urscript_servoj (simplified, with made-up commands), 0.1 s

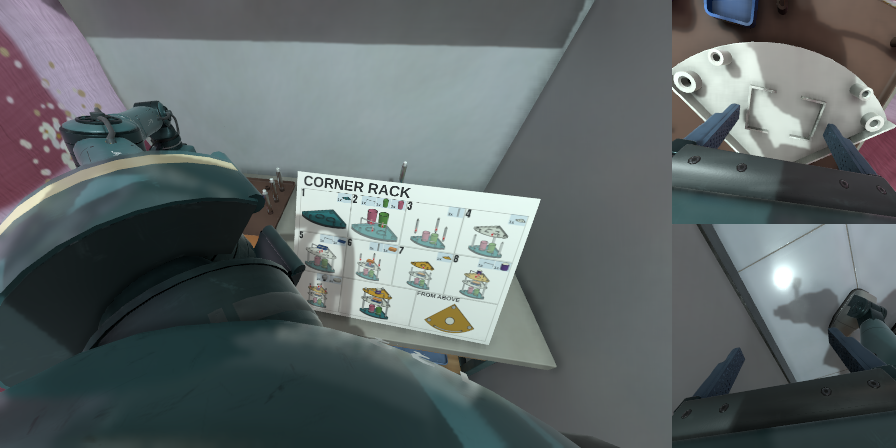R joints -16 25 -37 35 -136 10 -33, 32 -377 368, 1 -3 -100, -53 85 -3, 110. L joints 102 101 -118 31 -77 79 -28, 87 823 876, 0 0 -100, -68 73 0, 110. Torso joints 378. Base. Head 52 46. Camera 79 63 1307, 43 55 -72, 78 -62 0
right: servoj([-0.2811, 0.4314, -0.6432, 0.6085, -2.3703, 0.1813, -0.5757])
right: rq_move(0)
left: servoj([1.7801, 1.7710, -2.0613, 0.5424, -1.3426, 1.3854, -0.4883])
left: rq_move(0)
set_torso([0.378])
set_base([0.000, 0.000, 0.0000])
set_head([0.9014, 0.8008])

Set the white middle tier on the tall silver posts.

left: servoj([1.8023, 1.7599, -2.1179, 0.5274, -1.3092, 1.3704, -0.4964])
